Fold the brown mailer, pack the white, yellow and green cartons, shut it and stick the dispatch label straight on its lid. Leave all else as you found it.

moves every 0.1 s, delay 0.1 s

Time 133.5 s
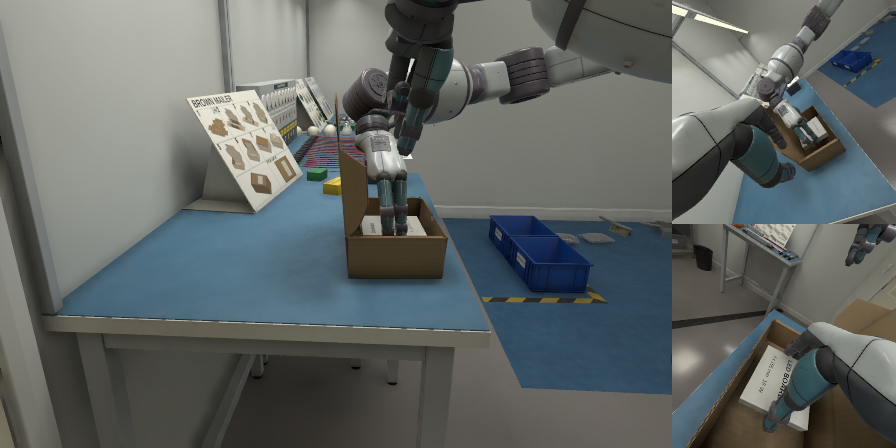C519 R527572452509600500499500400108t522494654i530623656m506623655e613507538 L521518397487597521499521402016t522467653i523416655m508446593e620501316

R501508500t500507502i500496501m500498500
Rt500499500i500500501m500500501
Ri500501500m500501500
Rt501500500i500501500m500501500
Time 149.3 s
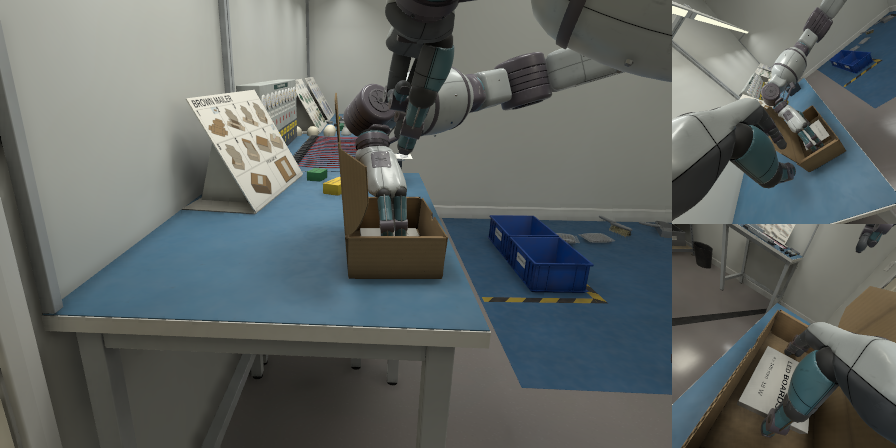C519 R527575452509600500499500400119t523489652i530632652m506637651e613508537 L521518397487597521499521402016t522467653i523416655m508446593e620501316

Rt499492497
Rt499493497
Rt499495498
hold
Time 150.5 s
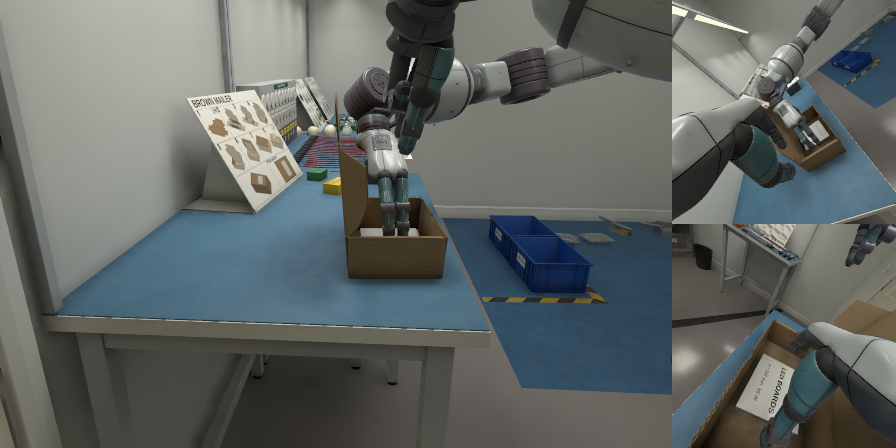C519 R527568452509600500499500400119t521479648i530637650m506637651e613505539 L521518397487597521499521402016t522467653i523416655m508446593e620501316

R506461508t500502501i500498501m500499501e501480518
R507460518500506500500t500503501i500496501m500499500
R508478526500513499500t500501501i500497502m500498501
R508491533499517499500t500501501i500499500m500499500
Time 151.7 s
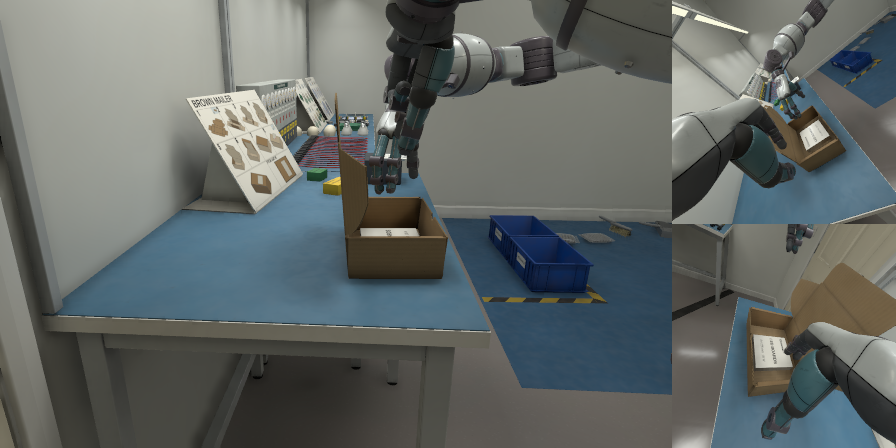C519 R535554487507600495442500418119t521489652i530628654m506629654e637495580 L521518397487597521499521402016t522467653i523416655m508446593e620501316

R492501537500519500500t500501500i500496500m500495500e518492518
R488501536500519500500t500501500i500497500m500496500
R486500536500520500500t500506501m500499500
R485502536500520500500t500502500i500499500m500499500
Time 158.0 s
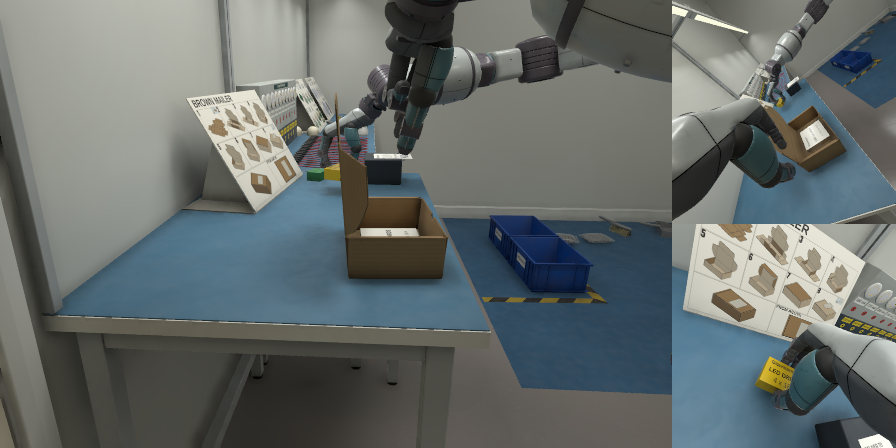C519 R505563559496600492411500546042t522528653i530590654m506591654e642493584 L521518397487597521499521402016t522467653i523416655m508446593e620501316

R511488468500482499500
R511494464500480499500
R512494462499479500500
R513494461499479500500
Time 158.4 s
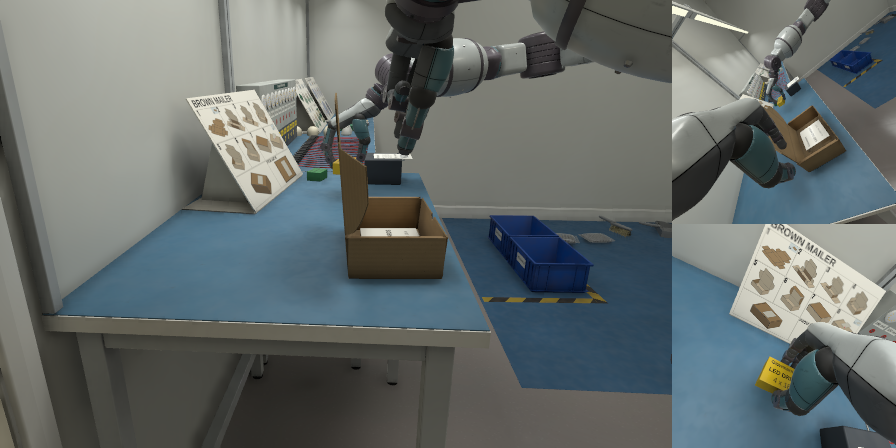C519 R509559545498600492402500521042t522528653i530590654m506591654e644492586 L521518397487597521499521402016t522467653i523416655m508446593e620501316

R514494462499479500500e501497502
R513495461499480500500e500495501
R513495462499480500500
R513495461499479499500
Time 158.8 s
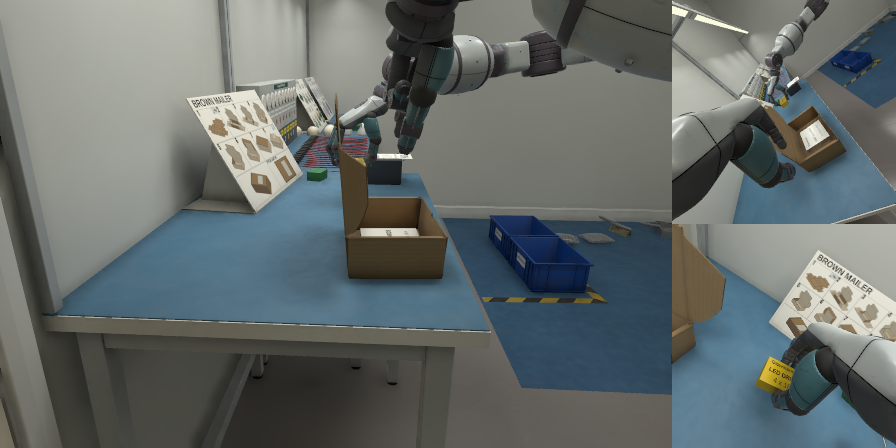C519 R515557530500600492400500493042t522528653i530590654m506591654e645491587 L521518397487597521499521402016t522467653i523416655m508446593e620501316

R513495461499479499500
R513495460499479499500
R512495461500479500500
R512494461500479500500e491500492
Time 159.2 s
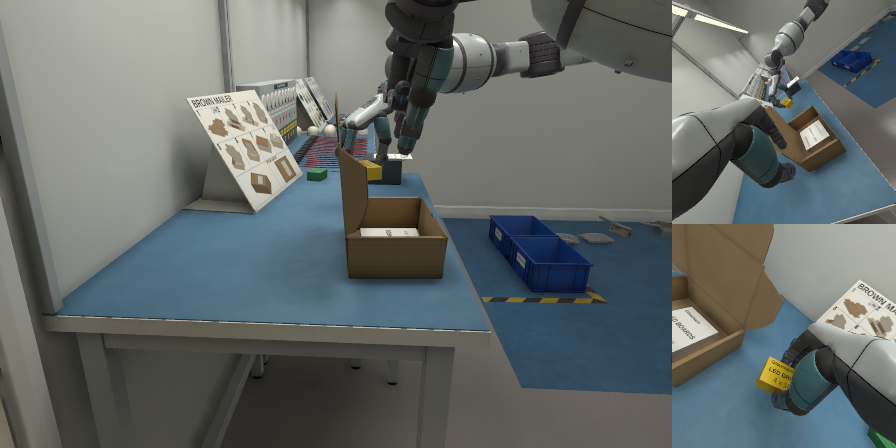C519 R520555514503600492407500464042t522528653i530590654m506591654e642492585 L521518397487597521499521402016t522467653i523416655m508446593e620501316

R511496460499480500500e489501490
R509497460499480499500e486502487
R507498459499480499500
R505498458500479499500
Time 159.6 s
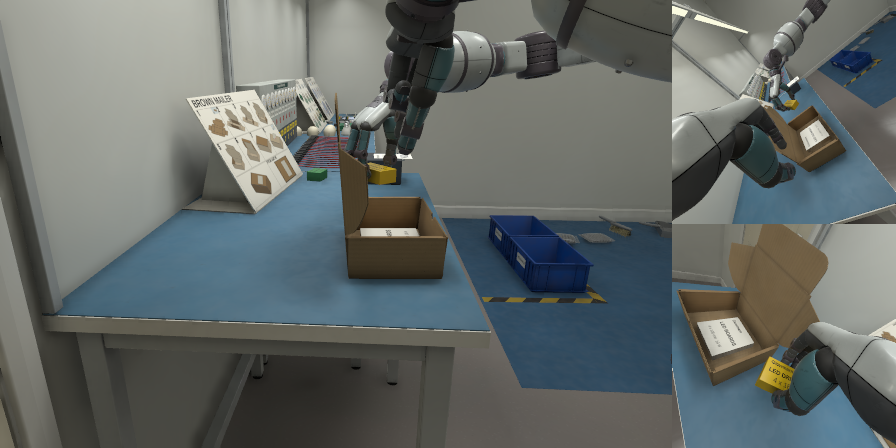C519 R524553498505600493421500439042t522528653i530590654m506591654e637493580 L521518397487597521499521402016t522467653i523416655m508446593e620501316

R504499459500479500500
R503500459500480500500
R503499459499480500500e478504473
R503499458499480499500
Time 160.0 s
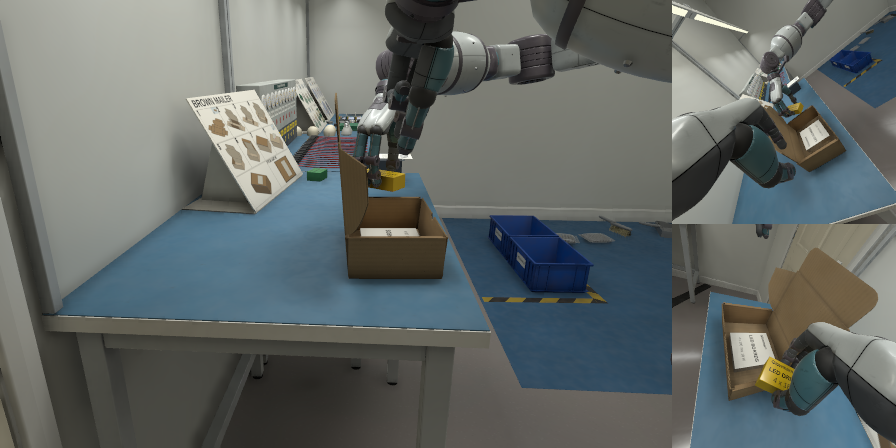C519 R526553481507600495442500419042t522528653i530590654m506591654e629496570 L521518397487597521499521402016t522467653i523416655m508446593e620501316

R503499458500480500500
R503501458500479500500
R502500459500479500500
R503499459500480499500e478501463
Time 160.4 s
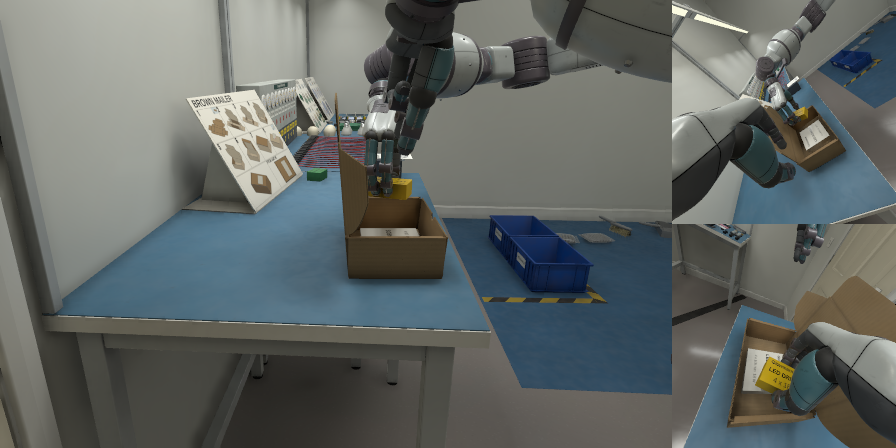C519 R527553464508600497468499405042t522528653i530590654m506591654e620498557 L521518397487597521499521402016t522467653i523416655m508446593e620501316

R504500458500480499500e478499461
R503499458500480500500e479499459
R502499461500481500500e482500459
R501498475500488500500
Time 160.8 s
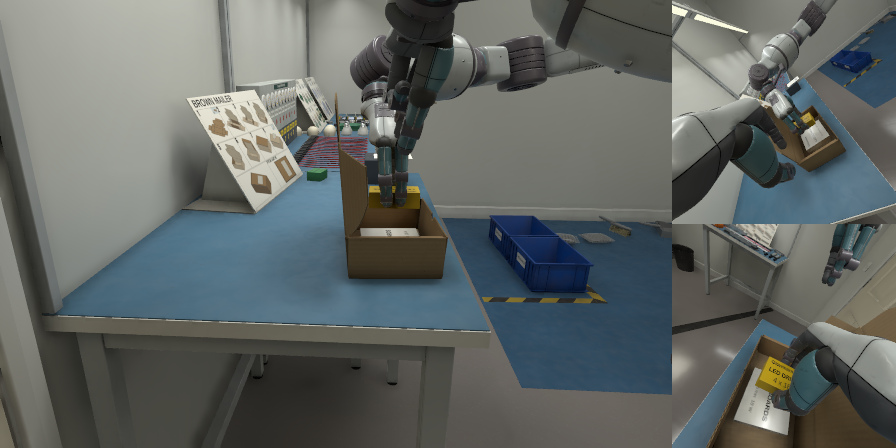C519 R528553448509600499495499400042t522528653i530590654m506591654e611498541 L521518397487597521499521402016t522467653i523416655m508446593e620501316

R501500490
hold
hold
hold
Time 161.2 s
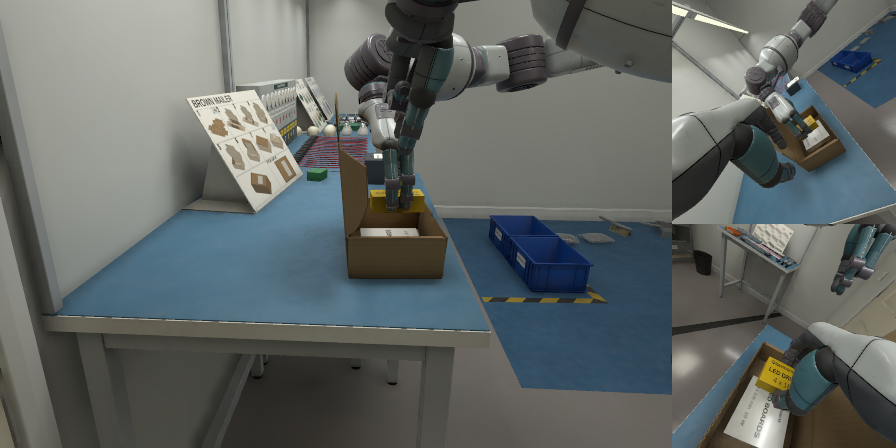C519 R528553446509600499499499400042t522528653i530590654m506591654e610498538 L521518398487597521499521402016t522467653i523416655m508446593e620501316

R498515500
R496530499
R497538500501500500500
R498531500e501512494
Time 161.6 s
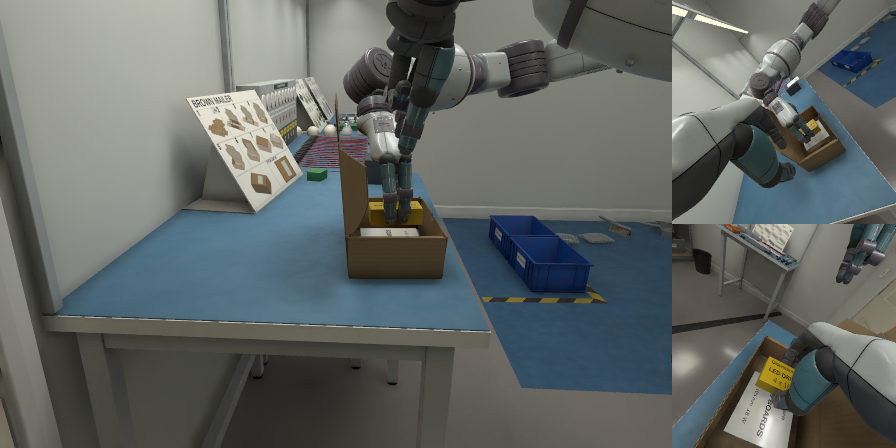C519 R527563445510600499499499400042t522528653i530590654m506591654e610503535 L521518397487597521499521402016t522467653i523416655m508446593e620501316

R500523500e501508497
R501515500t502520495i500487497m500493498e501505498
Rt501507499i500495500m500498500
R500502500t500499500i500501500m500501500
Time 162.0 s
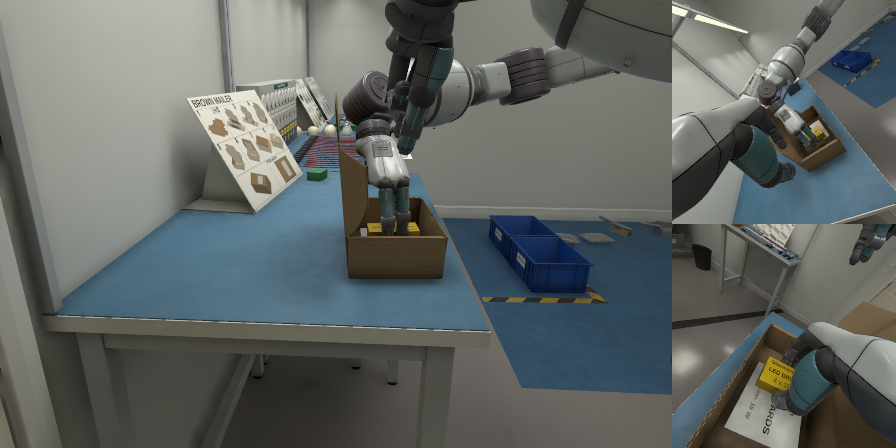C519 R527569445509600500499500400043t522527653i530590654m506591654e611505534 L521517397487597521499521402016t522467653i523416655m508446593e620501316

hold
Ri500501500m500501500
Rt500499500m500501500
Rt500498500i500503500m500503500
Rt500493500i500506500m500506500
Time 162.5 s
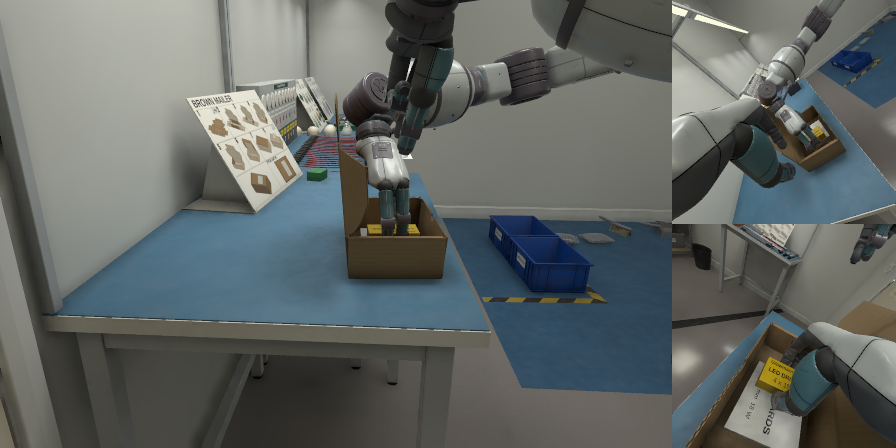C519 R527570445509600500499500400048t522525653i530592655m506593654e611505534 L521518397487597521499521402016t522467653i523416655m508446593e620501316

Rm500505500
Rt500496500i500502500m500502500
Rm500499500
Rm500499500
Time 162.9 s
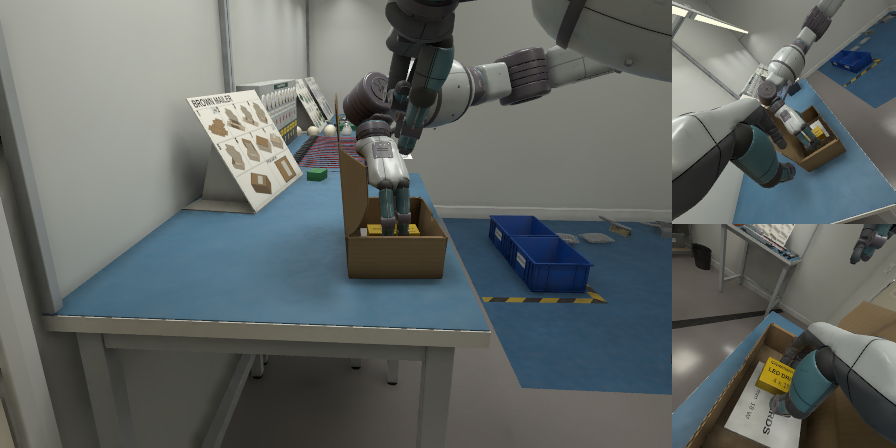C519 R527570445509600500499500400058t522519653i530597655m506597654e611505534 L521518397487597521499521402016t522467653i523416655m508446593e620501316

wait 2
R501486501
R501472501
R503460502
R505462503e499482512
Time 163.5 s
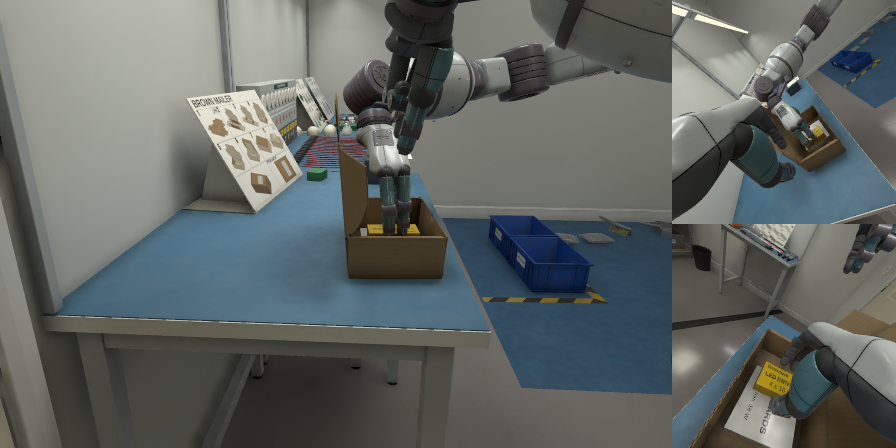C519 R528561446509600500499500400058t522519653i530597655m506597654e611502537 L521518397487597521499521402016t522467653i523416655m508446593e620501316

R504474502
hold
hold
hold
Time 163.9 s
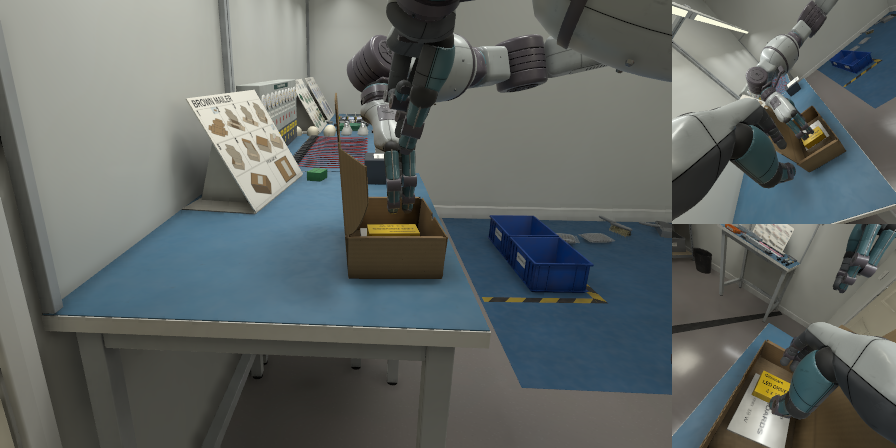C519 R529554446509600500499500400058t522519653i530597655m506597654e611498539 L521518397487597521499521402016t522467653i523416655m508446593e620501316

R500500500
hold
R501499499 L501499499 B501499500
R501500498 L502500498 B501498500
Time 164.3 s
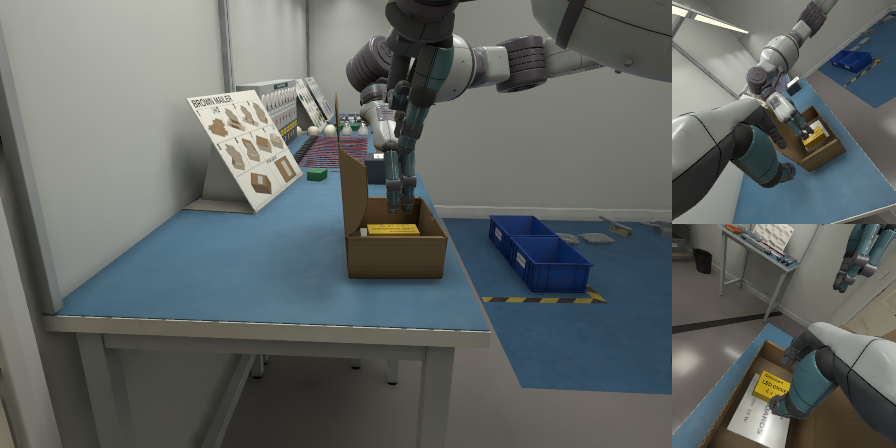C519 R529554446509600500499500400058t522519653i530597655m506597654e610498539 L521518397487597521499521402016t522467653i523416655m508446593e620501316

R501500497 L502501497 B502497500
R502501496 L502501496 B503496500
R504500494 L503499494 B504495500
R505500493 L504500493 B505494500
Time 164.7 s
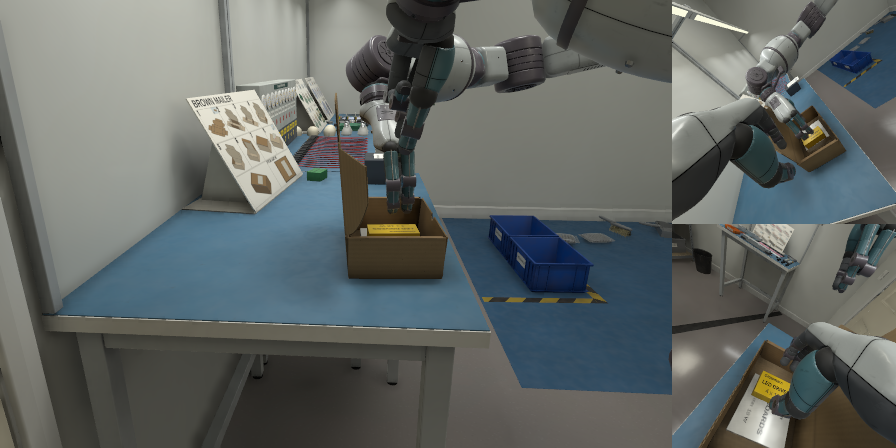C519 R529554446509600500499500400058t522519653i530597655m506597654e609499540 L521518397487597521499521402016t522467653i523416655m508446593e620501316

R505500493 L505500492 B505493500
R505500492 L506500492 B506492500
R505500491 L506500491 B506491500
R506500490 L506501490 B507491499
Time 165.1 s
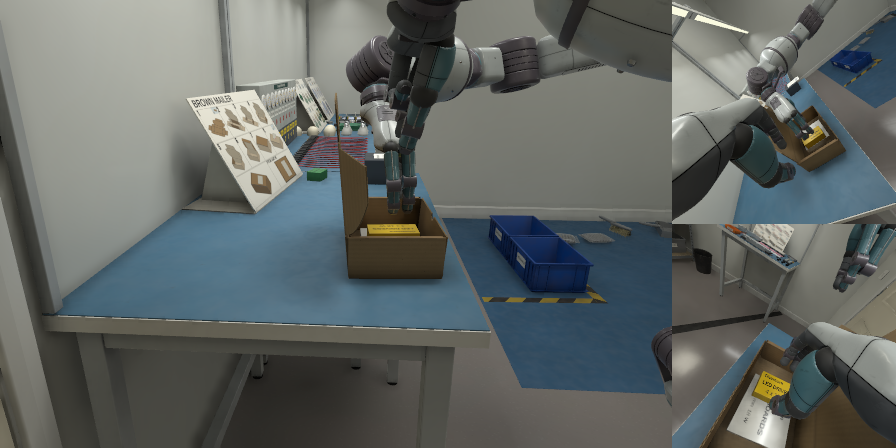C519 R529554446509600500499500400058t522519653i530597655m506597654e607499543 L521518397487597521499521402016t522467653i523416655m508446593e621502317

R507500489 L507501489e508496490 B508490499
R508500488 L508500488 B509489500
R508500487 L508499487 B509488500
R508501487 L508500487 B509488500
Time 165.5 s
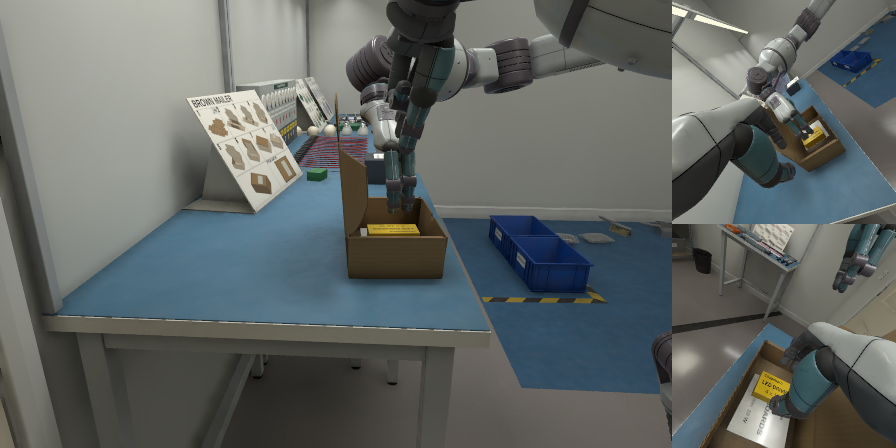C519 R529554446509600500499500400058t522519653i530597655m506597654e604499547 L521518397487597521499521402016t522467653i523416655m508446593e621501317

R508500487 L509500487 B510487499
R509499486e498498497 L509500486 B510487500
R509500485e499498497 L509501485 B510486500
R510501484e499500496 L509501485 B510486500
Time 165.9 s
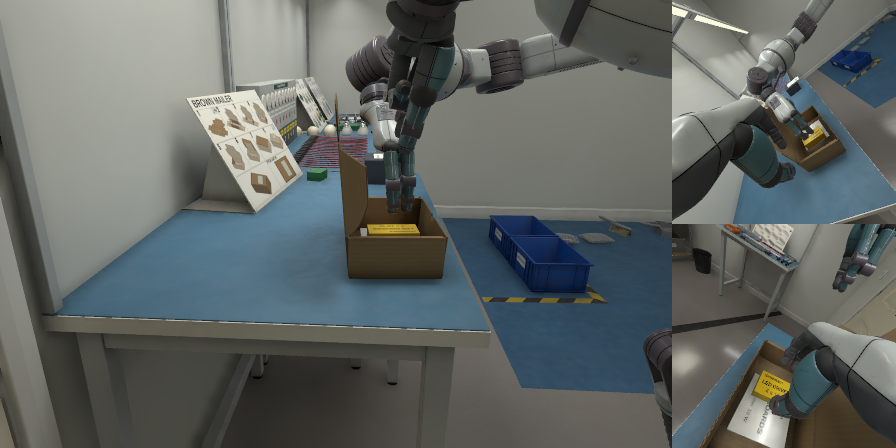C519 R529554446509600500499500400058t522519653i530597655m506597654e600499552 L521518397487597521499521402016t522467653i523416655m508446593e622500319

R510500484e499501496 L510500484 B511485499
R510500484e498501496 L510500484 B511486499
R509500485e498501496 L510500485 B511485500
R510500485e499501496 L510500484 B511485500
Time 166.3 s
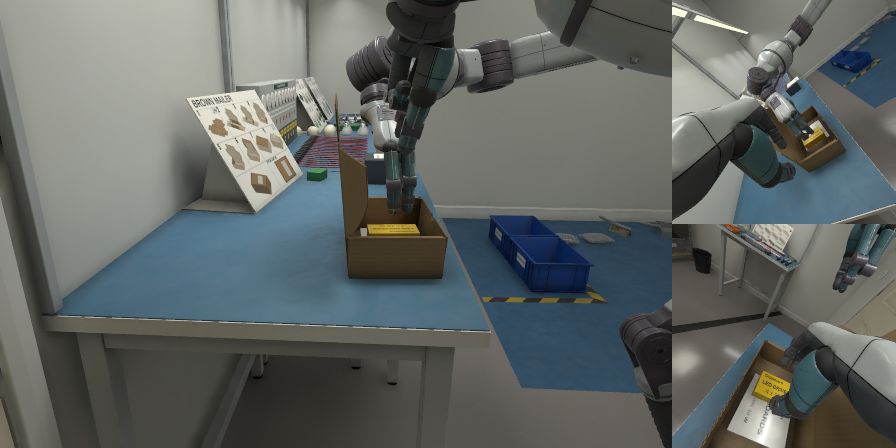C519 R529554447509600500499500400058t522519653i530597655m506597654e596500556 L521518398487597521499521402016t522467653i523416655m508446593e623500321

R510499484e499501495 L510500484 B511485500
R510500485e499501495 L510499484 B511486500
R510501485e498501495 L510500485 B511486500
R509500484e498500495 L509500485 B511486499
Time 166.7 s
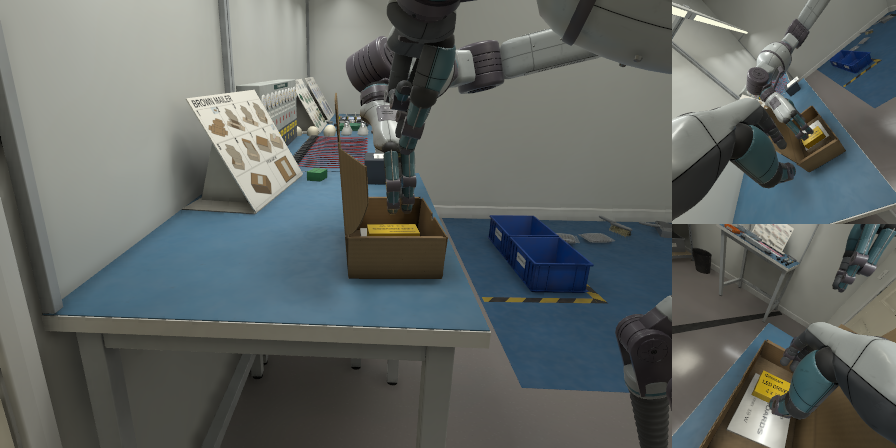C519 R529554447509600500499500400058t522519653i530597655m506597654e591500561 L522517397487597521499521402016t522467653i523416655m508446593e624499323

R509500484e498500494 L509501485 B511486499
R509500486 L508500486 B510487500
R509500487 L509499486 B509487500
R509500487 L509501487 B509488500
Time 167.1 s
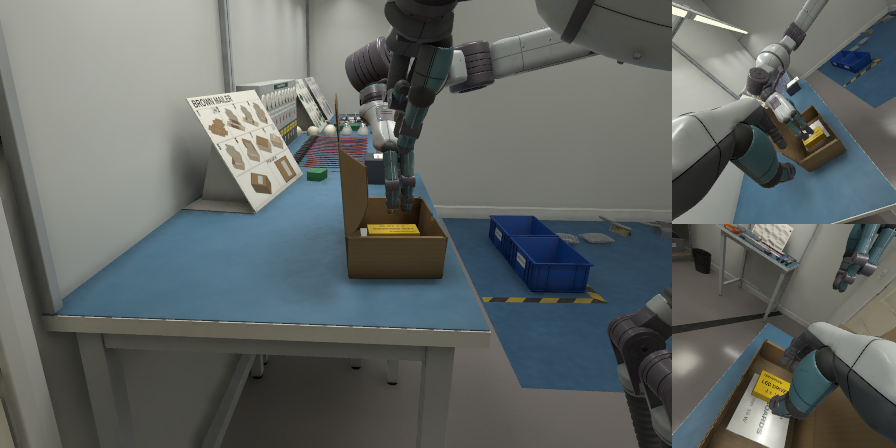C519 R529554447509600500499500400058t522519653i530597655m506597654e587500564 L521518398487597521499521402016t522467653i523416655m508446593e625498325

R508500487 L508500487 B509489500
R507500488 L507500488 B509489500
R506501489 L506500489 B508490499
R506500490 L507500490 B507490499
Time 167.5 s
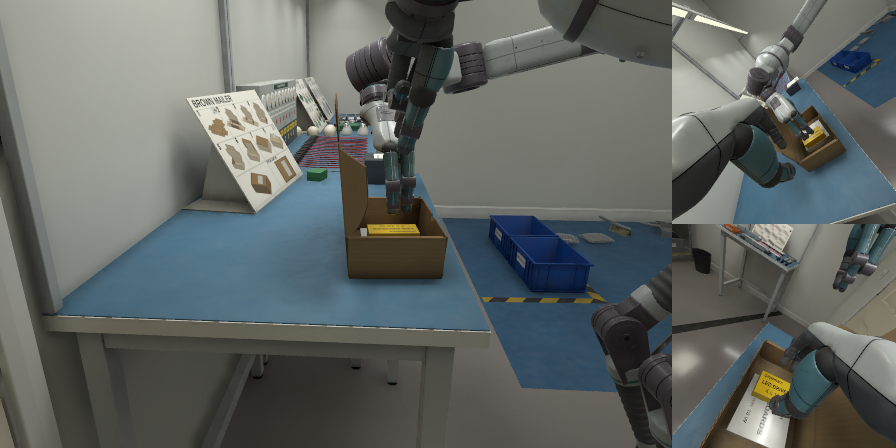C519 R529554447509600500498500400058t522519653i530597655m506597654e583501567 L521518398487597521499521402016t522467653i523416655m508446593e625497327

R506499491 L506500491 B506491500
R506499491 L506500492 B506492500
R505500493500499500500 L505500493 B505494500
R504501494 L504500493 B504495500
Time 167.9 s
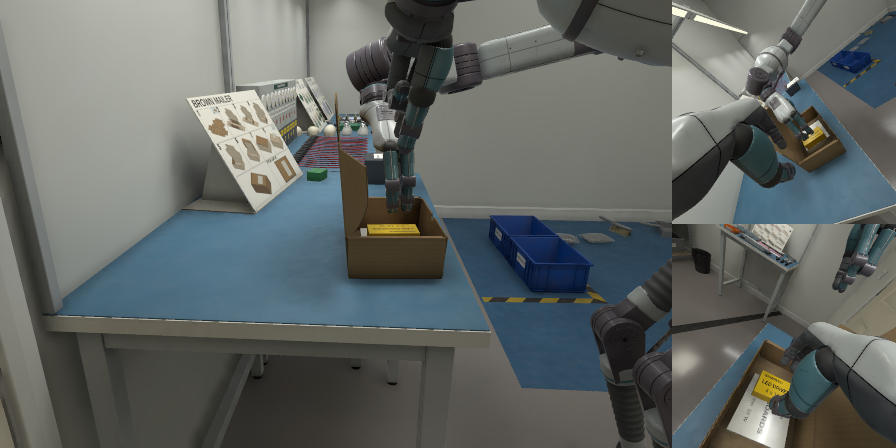C519 R529554447509600500499500400058t522519653i530597655m506597654e581501569 L521517398487597521499521402016t522467653i523416655m508446593e626496329

R503501495 L503501494 B504495500
R503499495 L503500495 B503496500
R502499497 B502497500
L501500498
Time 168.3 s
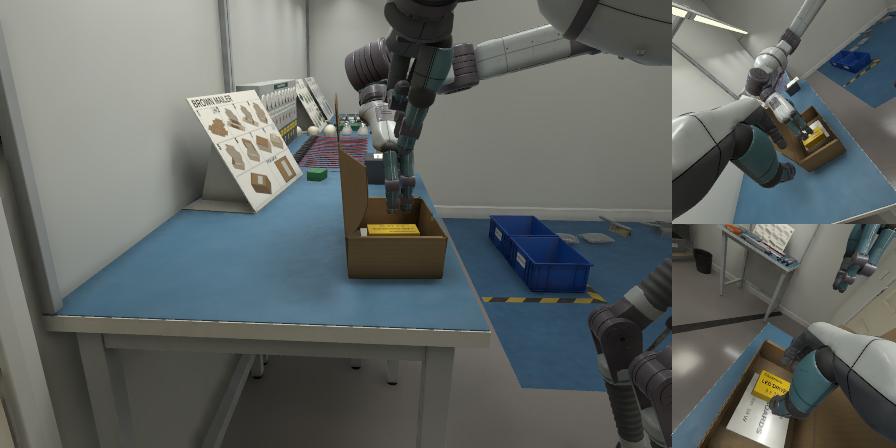C519 R529554447509600500499500400058t522519653i530597655m506597654e580501569 L521518398487597521499521402016t522467653i523416655m508446593e626495330

hold
hold
R500500499
hold
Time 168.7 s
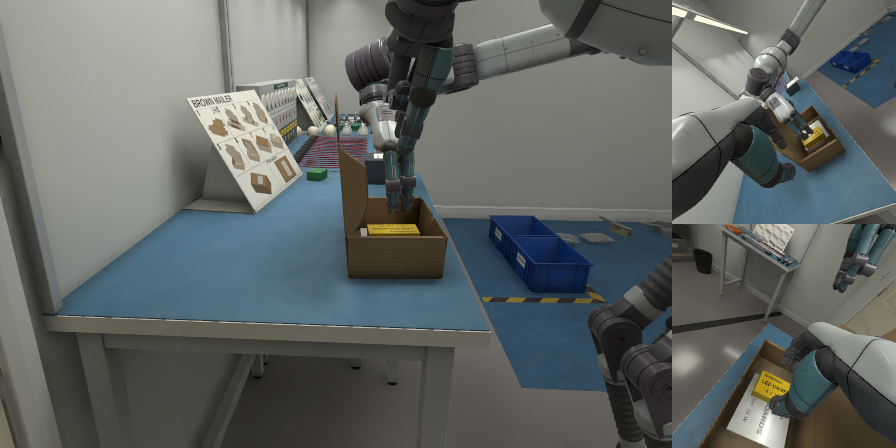C519 R529554446509600500499500400058t522519653i530597655m506597654e580501569 L521518397487597521499521402016t522467653i523416655m508446593e627495330

hold
hold
hold
R498500522500508500500i500501500m500501500
R497500545500515500500t500499500
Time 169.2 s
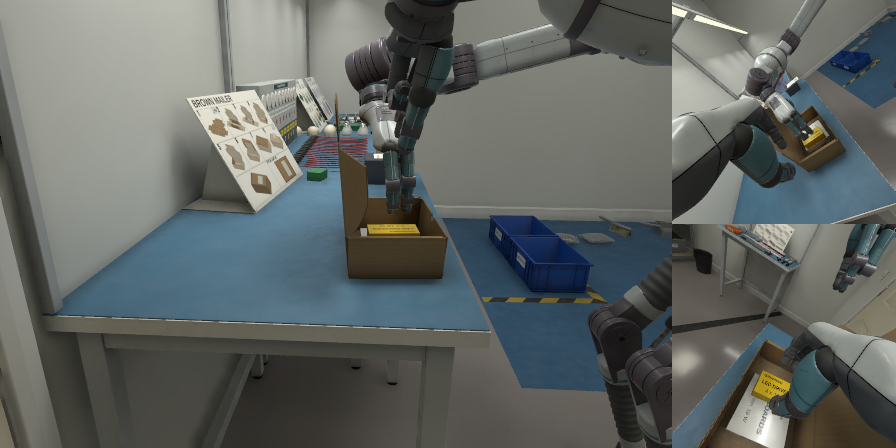C519 R529554448509600500496500400058t522519653i530597655m506598654e580501572 L521518397487597521499521402016t522467653i523416655m508446593e627495330

R495500561500520500500e521496561
R497499560499520500500i500501500m500501500e523494557
R496499558500520500500t500499500e525493554
R496500556500519500500t500499500i500501500e526494550
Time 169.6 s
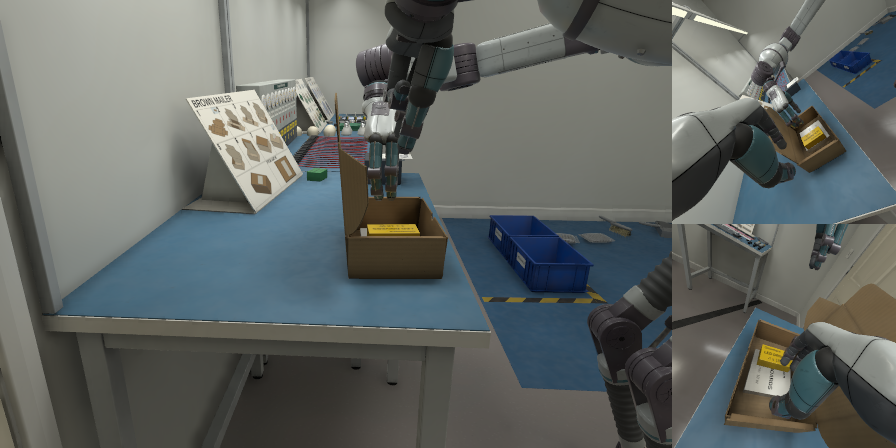C519 R527554473508600497468500405060t522518653i530598655m506599654e590499595 L521517398487597521499521402016t522467653i523416655m508446593e627495330

R496501556500519500500e527494547
R496500557500519500500t500499500i500501500m500501500e529494545
R496499557500520500500e530494541
R496500558500520500500e530493538
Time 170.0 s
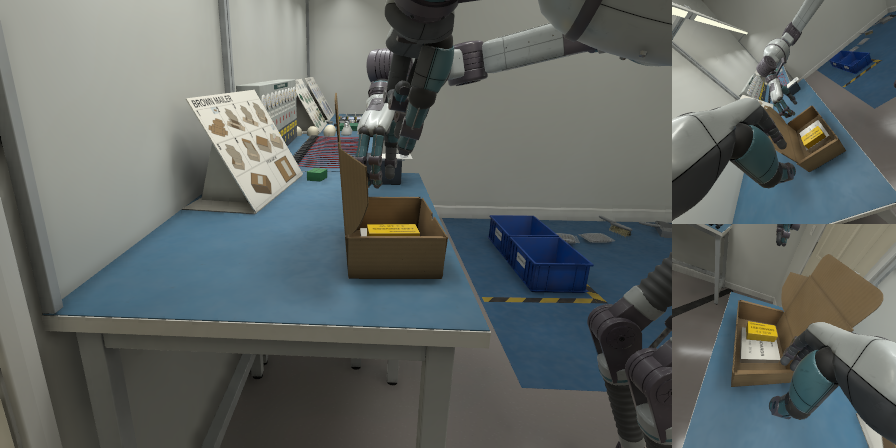C519 R525554495507600495444500417062t521517653i530599655m506599654e602497614 L521518397487597521499521402016t522467653i523416655m508446593e627495330

R493500556500519500500
R491501555500519500500t500499500i500501500m500501500
R486501554501519500500
R483501554501519500500t500498500i500501500m500501500
